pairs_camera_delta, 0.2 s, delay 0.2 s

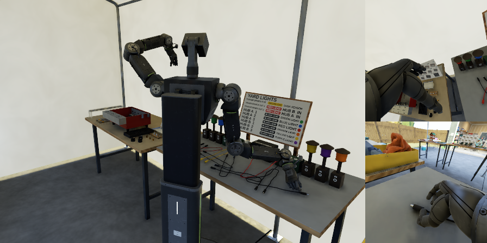R 638 366 1317, 51 86 -2, -45 25 -86, 15, tips 14 20 91, 14 59 91, 6 37 62, -8 34 55, -18 33 50. L -66 -420 1810, 0 96 28, -38 26 -89, 81, tips 13 10 103, 18 -89 104, 3 -90 105, -11 -90 102, -24 -88 86. Base. Camera 1570, 0 -96 -28

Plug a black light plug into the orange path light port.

R: position x=+12 y=+25 z=+0 rotation rx=+0.4 ry=+0.7 rz=+0.1 grip=+1 thumb thumb_x=+0 thumb_y=+0 thumb_z=+0 index index_x=-1 index_y=+1 index_z=+0 middle middle_x=-1 middle_y=+0 middle_z=-1 little little_x=+0 little_y=+0 little_z=+0 | L: position x=+0 y=+0 z=+0 rotation rx=+0.1 ry=+0.0 rz=+0.0
